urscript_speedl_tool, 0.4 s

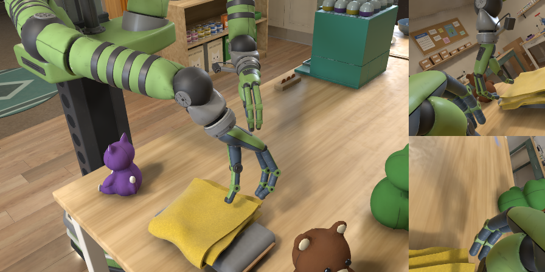R 51 525 614, -2 93 -36, 94 14 30, 54, tips 15 6 146, 23 75 144, 6 75 144. L 93 497 846, 6 84 -54, -8 55 83, 39, tips 15 -14 146, 23 -68 144, 6 -68 144. Camera 613, -3 53 85, 100 6 0

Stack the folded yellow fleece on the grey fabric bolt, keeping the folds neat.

speedl(in_tool([0.015, 0.010, 0.041, 0.01, -0.02, -0.07]), a=5) # right
rq_move(138) # right
set_thumb([0.000, 0.000, 0.000]) # right
set_index([0.000, 0.000, 0.000]) # right
set_middle([0.000, 0.000, 0.000]) # right
speedl(in_tool([0.000, 0.000, 0.000, 0.00, 0.00, 0.00]), a=5) # left
rq_move(172) # left
set_thumb([0.000, 0.000, 0.000]) # left
set_index([0.000, 0.000, 0.000]) # left
set_middle([0.000, 0.000, 0.000]) # left
